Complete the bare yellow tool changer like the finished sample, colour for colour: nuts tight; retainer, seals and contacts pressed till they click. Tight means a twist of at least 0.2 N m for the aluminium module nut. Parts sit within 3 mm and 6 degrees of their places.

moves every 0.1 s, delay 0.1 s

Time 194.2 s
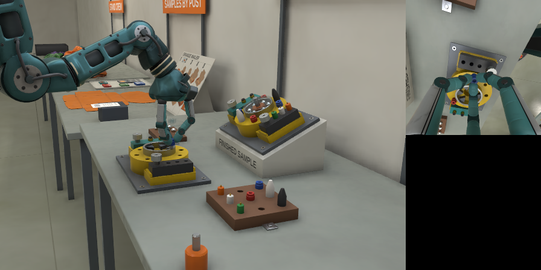C516 R480575506501600500401501486009t500488651i513508652m490506652e412534463

R465497538500477501500m518492490
R467500536501478501500m518492490
R473506530501482501500m518492489
R480513523501486501500i480489487m518492489
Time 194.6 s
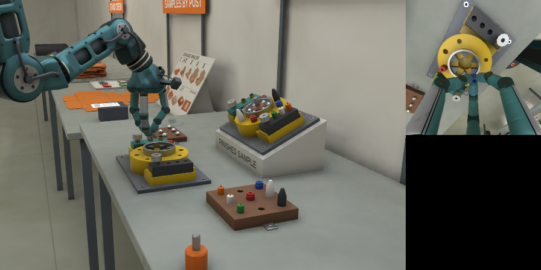C516 R465574522501600499412500453009t500489651i513508652m490506652e409534464

R488516514501492501500m518492489
R495516505m518492489
R499511501500499500500m518492489
Ri481489488m518492489
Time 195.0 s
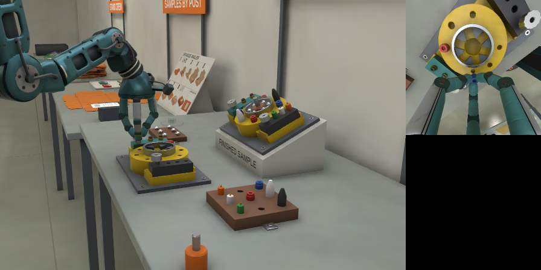C516 R459580529500600500419500441009t500488651i513507652m490506652e409534464

Rm518492489
Rm518493489
Ri480489487m518493489
Rt501512494m518493489
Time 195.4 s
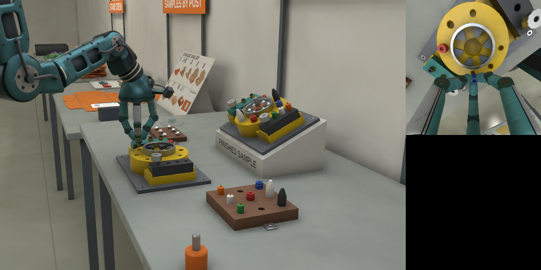C516 R459581529500600500419500441009t500488651i513508652m490506652e409534464

Rm518493489
Rm518493489
Rt501512493m518493489
R501502500t501512493m518493489
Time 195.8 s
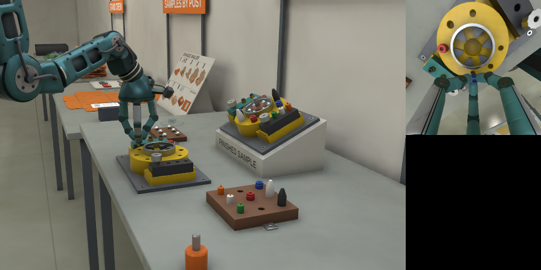C516 R459581529500600500419500441009t500488652i513507652m490506652e409534464

R502504501t501512493m518493489
R502504501t501512494m518493490
R501504501t501512494m518493490
R500504500t501512494m518493490
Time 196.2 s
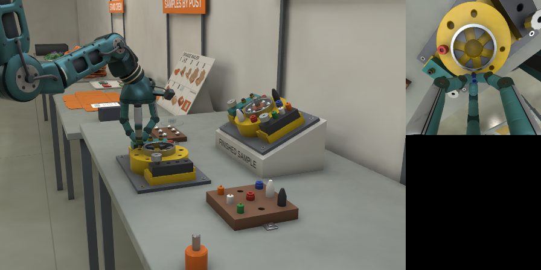C516 R459583529500600500419500441009t500488651i513507652m490506652e409534464

R500504500t501512493m518493489
R500504500t501512493m518494489
R500504500t501512493m518494489
R500500500t501512494m518494490
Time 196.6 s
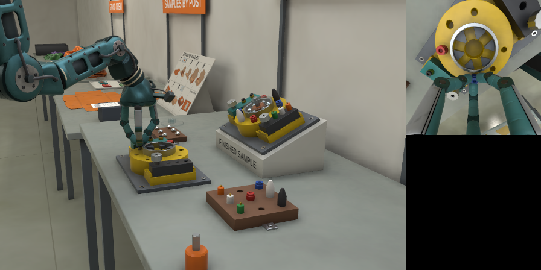C516 R459584529500600500419500441009t500488651i513507652m490506652e409534464

Rt501512494m518494490
Rt501512494m518494490
Rt501512494m518494490
Rt501512494m518494490
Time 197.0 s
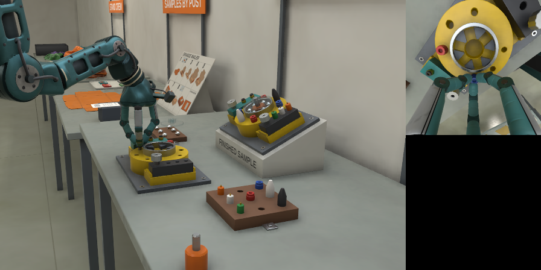C516 R459584529500600500419500441009t500488651i513507652m490506652e409534464

Rt501512494m518494490
Rt501512494m518494490
R501501500t501512493m518494490
R501503500t501512493m518494490
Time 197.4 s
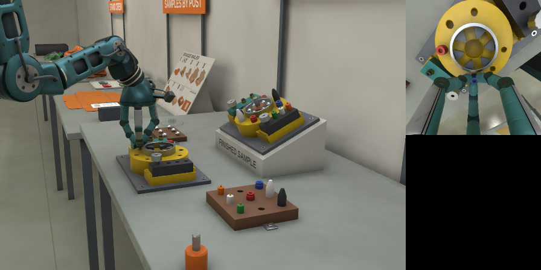C516 R459584529500600500419500441009t500488652i513507652m490506652e409534464

R500504499t501512493m518494490
R500504499t501512494m518494490
Rt501512494m518494490
Rt501512494m518494490
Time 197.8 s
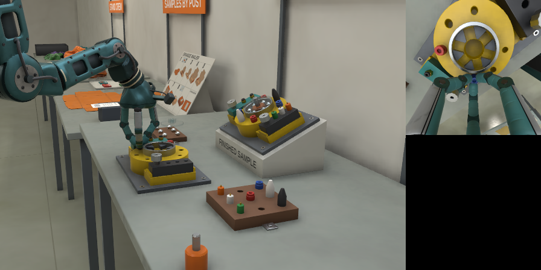C516 R459585529500600500419500441009t500488651i513507652m490506652e409534464

R501502499t501512494m518494491
R501503499t501512494m518494491
R501503499t501512494i480488486m518494490
R501503500t501512494m519494490
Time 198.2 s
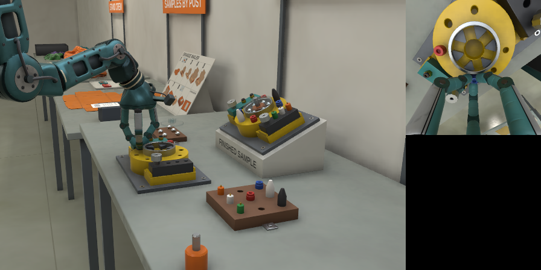C516 R459586529500600500419500441009t500488651i513507652m489506652e409534464

Rt501512494m519494490
R501503499t501512494i481489487m519494490
R501503499t501512494m519494490
R500503499t501512494m519494490
R500504499500500501500t501512494m519494490
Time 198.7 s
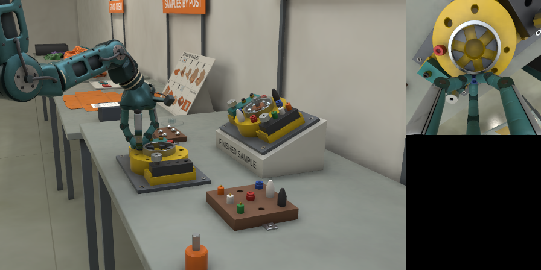C516 R459586529500600500419500441009t500488651i512507651m489506652e409534464

Rt501512494m519494490
R500505499t501512494i481489488m519494490
R500504500t501512494m519494490
Rt501512494m519494490
R501501501500500500500t501512494m519494490
Rt501512494m519494490
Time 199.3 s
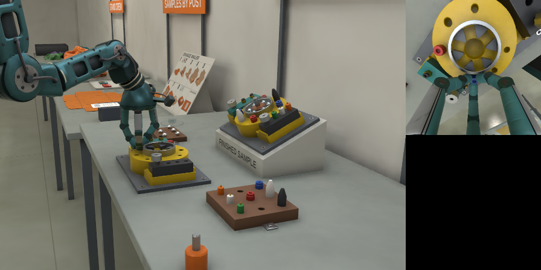C516 R459586529499600500419500441009t500488651i512507651m489506652e409534464

Rt501512494m519494490
Rt501511494m519494490
Rt501512494m519494490
R500500500t501512494m519494490
Rt501512494m519494490
Rt501512494m519495490
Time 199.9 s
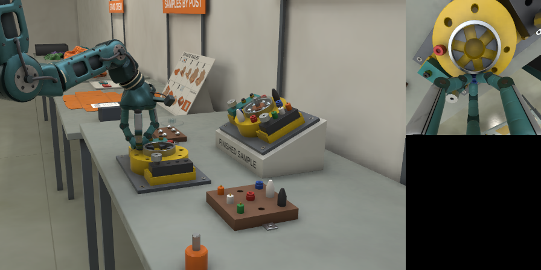C516 R459586529499600501419500441009t500488652i513507651m489506652e409534464

Rt501512494m519495490
Rt501510495i483490490m516495492
R501501501t500504498i493496496m507498497
R501502501t500499500i501500500m499500500
hold
Rt500498500i501501500m499501500
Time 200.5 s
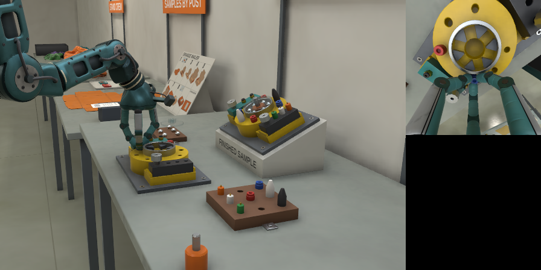C516 R459586530499600501419500441010t500488652i514508652m489506652e409534464

Rt500498500i501501500m498501500
Rt500494500i503502500m496503500
Rt500493500i506504500m493504500
Ri507504501m493504500
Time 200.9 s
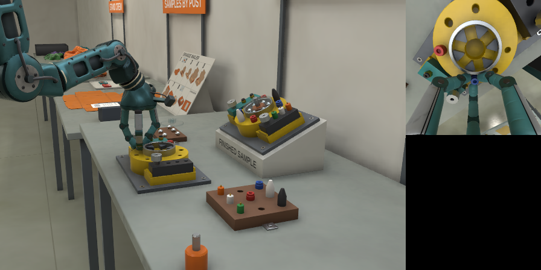C516 R459587530499600501419500441016t500485652i516509652m486508652e409534464

Rt500496500i504502500m496502500
Ri500500501
Ri498499500
hold
Rt500500501
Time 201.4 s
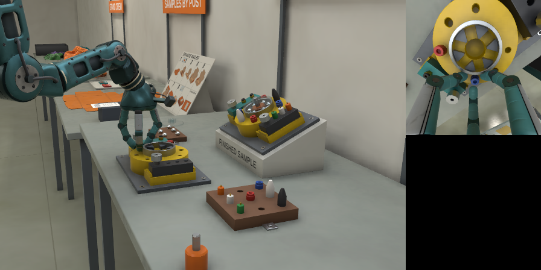C516 R459587530499600501419500441028t500478652i520512652m481511652e409534464

hold
R501492499
R503481497500502500500
R517479489500507500500
R532483479500513500500
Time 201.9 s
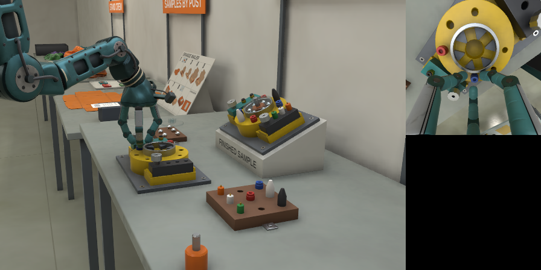C516 R460583529499600501419500442028t500478653i520511652m481511652e409534464

R541491472500517500500
R545497469499519500500
R547502467499519500500
R548503467499519499500
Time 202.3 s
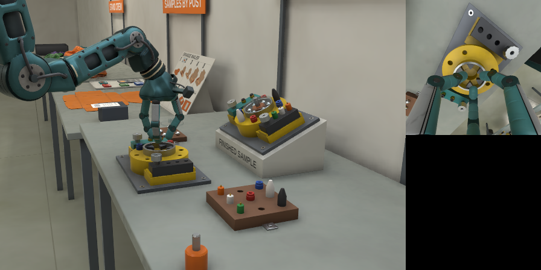C516 R476578518499600501407499462028t500478653i520511652m481511652e413533466

R547503467499519499500
R547502468499519499500
R547502467499520499500
R547503467500520499500
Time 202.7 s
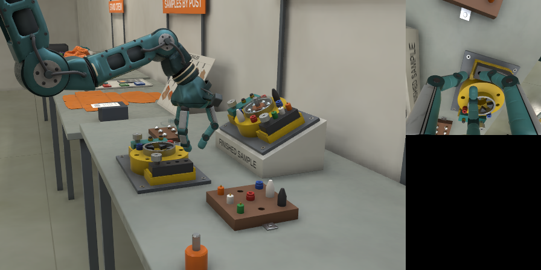C516 R496580504499600500400499490028t500478653i520511652m481511652e423531468

R547504468500519499500
R547504468499519499500
R545506470499519499500
R542510471499517499500
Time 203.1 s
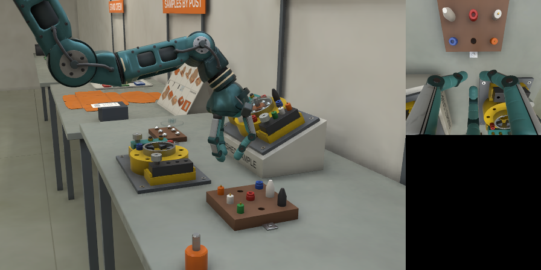C516 R517581489499600500402499520028t500478653i520511652m481511652e438526470

R532516477500513499500
R521522486500509499500
R510522494
R502517499t500503500i499499500m501499500
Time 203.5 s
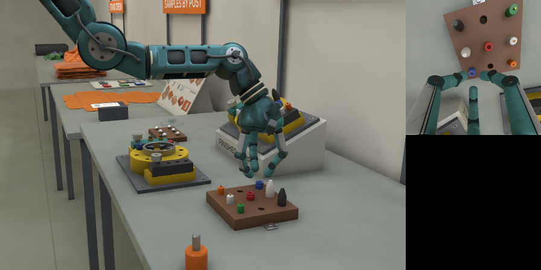C516 R531588479499600501408499540028t500478653i519511652m481511652e452518469

R499510501t500506500i496498500m504498500
R499504501
Rt500506500i496498500m504498500
Rt500506500i496498500m504498500
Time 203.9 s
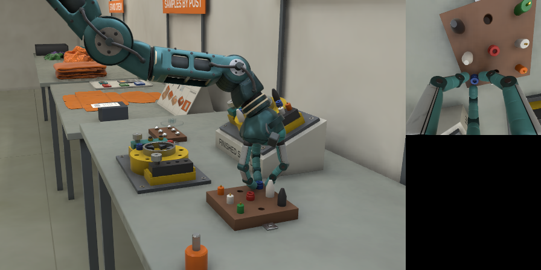C516 R532593479500600500408500540021t500483653i517510652m483510652e454517470

Rt500506500i496498500m504498500
Rt500501499i499500500m504498500
R499501500m504497500
Rt500507497i493496497m505497497
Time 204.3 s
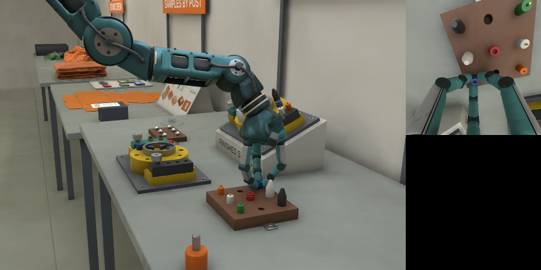C516 R532593479500600500408500540014t500487653i515509653m487508653e454517470

Rt500512495i487492493m510494494
Rt500514494i484491491m512493492
R500500500i484490491m513492492
R500493500t500514493i482489490m514492491
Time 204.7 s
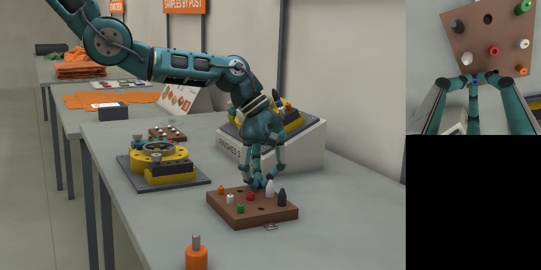C516 R532593479500600500408500540010t500489652i514508652m488507652e454517470

R498484501t500513494i483490491m513492492
R489477509t500511495i486491492m511494494
R477475519t500511494i484490491m512493493
R467478527t500513493i483489489m514492491
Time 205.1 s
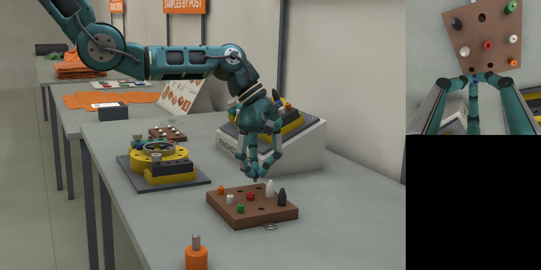C516 R529586481500600500408500540010t500489653i514508653m489507651e450520470

R461483533t500514492i481488488m516491490
R458488536t500515492i480488487m517491490
R458490536500501501500i480488487m516491490
R457491536i480488487
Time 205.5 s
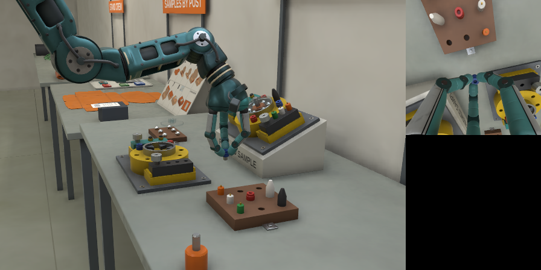C516 R512579495501600500408501540009t500490652i514508652m489506651e438526473

R457491537
R459494535
R463498532
R471506526
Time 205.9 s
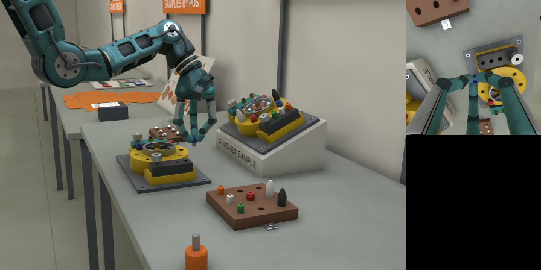C516 R494576510501600500409501541009t500490652i514508652m489506651e428529476

R479513518t500513493i482488488m515492491
R488516509t500512494i483489490m513494493
R497514503t500510495i485491491m511495494
R500509500i485491491m511495494
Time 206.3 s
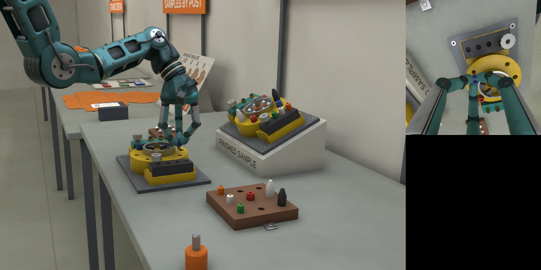C516 R486581517500600500409500541009t500490652i514508652m489506651e424530477

Ri485490491m511495494
hold
Ri485490492m512495494
Ri485490491m512495494
Ri485490491m512495494
